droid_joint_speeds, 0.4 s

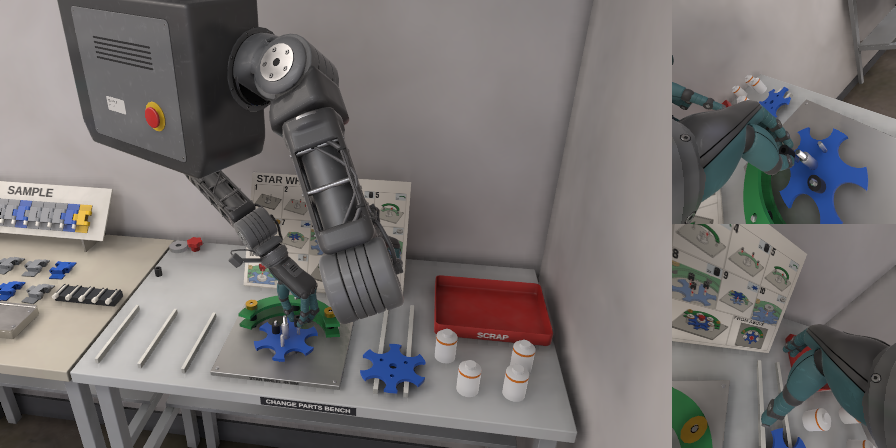R joints -36 42 -19 130 -10 -54 52, 299 -240 142, 1 0 -100, 100 -3 1, 96, tips 15 -9 124, 23 103 125, 6 104 125, -10 40 66. L joints 34 15 -109 100 8 -41 33, 148 -132 65, 0 -2 -100, -15 99 -2, 10, tips 15 -34 124, 24 -58 126, 6 -59 125, -10 -42 56. Torso joints 639. Base. Camera -622 -822 860, 70 53 -48, 60 -80 0

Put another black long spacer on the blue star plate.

[0.00, 0.00, 0.00, 0.00, 0.00, 0.00, 0.00, 0.00, 0.000, 0.000, 0.000, 0.000, 0.000, 0.000, 0.000, 0.000, 0.000, 0.000, 0.000, 0.000, -0.01, -0.01, -0.01, -0.05, -0.02, 0.03, 0.02, 1.00, 0.000, 0.000, 0.000, 0.000, 0.000, 0.000, 0.000, 0.000, 0.000, 0.000, 0.000, 0.000, -0.001, 0.000, 0.000, 0.000]
